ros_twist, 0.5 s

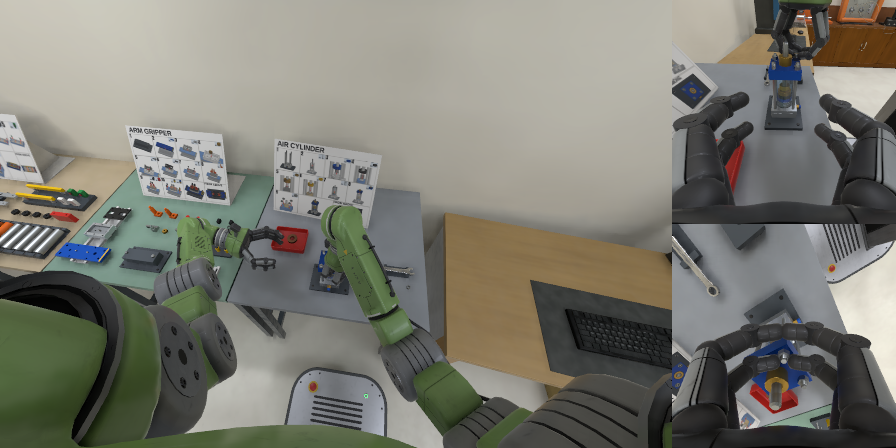R 426 44 149, 0 0 -100, -87 50 0, 0, tips 18 -7 130, 18 5 130, -18 11 131, -18 -12 131. L 461 258 160, 0 -97 -26, -100 0 0, 72, tips 18 44 147, 18 -44 147, -18 -43 147, -18 44 146. Base. Camera 106 12 843, 58 8 -81, 14 -99 0

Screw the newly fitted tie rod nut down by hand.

right_twist: {linear: {x: -0.015, y: 0.019, z: -0.001}, angular: {x: 0.00, y: -0.01, z: -1.40}}
right_gripper: {position: 0.000}
right_thumb: {thumb_x: 0.000, thumb_y: 0.007, thumb_z: -0.004}
right_index: {index_x: 0.000, index_y: -0.010, index_z: -0.006}
right_middle: {middle_x: 0.000, middle_y: -0.008, middle_z: -0.005}
right_ring: {ring_x: 0.000, ring_y: 0.008, ring_z: -0.005}
left_twist: {linear: {x: 0.000, y: 0.000, z: 0.000}, angular: {x: 0.00, y: 0.00, z: 0.00}}
left_gripper: {position: 0.072}
left_thumb: {thumb_x: 0.000, thumb_y: 0.000, thumb_z: 0.000}
left_index: {index_x: 0.000, index_y: 0.000, index_z: 0.000}
left_middle: {middle_x: 0.000, middle_y: 0.000, middle_z: 0.000}
left_ring: {ring_x: 0.000, ring_y: 0.000, ring_z: 0.000}
cmd_vel: {linear: {x: 0.000, y: 0.000}, angular: {z: 0.000}}
